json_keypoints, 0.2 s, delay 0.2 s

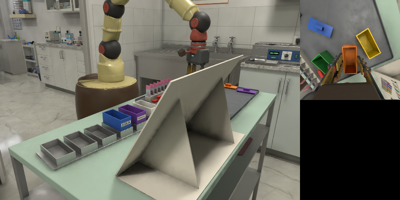R 562 -240 952, 0 1 -100, 72 -69 0, 45. Base. Camera 654 -1190 1226, -28 90 -32, 95 30 0
{"arm": {"points": [561.9, -241.5, 1071.9, 538.7, -217.8, 952.0, 585.6, -263.0, 951.8]}, "base": [0.0, 0.0, 0.000]}

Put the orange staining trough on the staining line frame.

{"arm": {"points": [520.8, -300.8, 1125.1, 506.6, -275.5, 1005.2, 538.7, -322.8, 1005.1]}}
